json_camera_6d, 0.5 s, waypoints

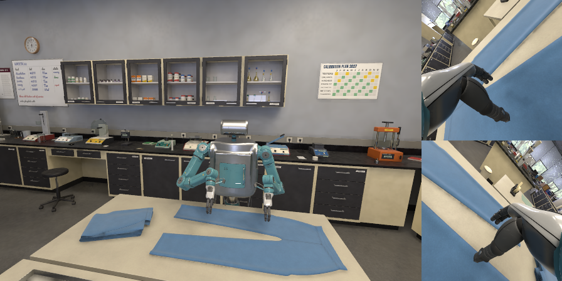R 1 435 1275, -1 98 18, -18 18 -97, 88, tips 15 -5 124, 21 98 126, 4 99 125. L 355 477 1270, -1 97 23, 16 -23 96, 88, tips 15 5 124, 21 -98 126, 4 -99 125. Base. Camera 778, 1 -98 -18
{"right": {"position": [0.001, 0.435, 1.275], "rotation": [0.984, 0.045, -0.175, -0.180, 0.177, -0.968], "gripper": 0.088, "thumb": [0.015, -0.005, 0.124], "index": [0.021, 0.098, 0.126], "middle": [0.004, 0.099, 0.125]}, "left": {"position": [0.355, 0.477, 1.270], "rotation": [-0.988, -0.044, 0.150, 0.156, -0.229, 0.961], "gripper": 0.088, "thumb": [0.015, 0.005, 0.124], "index": [0.021, -0.098, 0.126], "middle": [0.004, -0.099, 0.125]}, "base": [0.000, 0.000, 0.000]}

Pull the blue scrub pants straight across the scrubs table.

{"right": {"position": [-0.050, 0.449, 1.229], "rotation": [0.982, 0.050, -0.182, -0.188, 0.170, -0.967], "gripper": 0.057, "thumb": [0.015, 0.019, 0.124], "index": [0.021, 0.079, 0.125], "middle": [0.004, 0.085, 0.125]}, "left": {"position": [0.394, 0.490, 1.210], "rotation": [-0.996, -0.027, 0.080, 0.084, -0.209, 0.974], "gripper": 0.056, "thumb": [0.015, -0.020, 0.124], "index": [0.021, -0.079, 0.125], "middle": [0.004, -0.084, 0.125]}, "base": [0.000, 0.000, 0.000]}
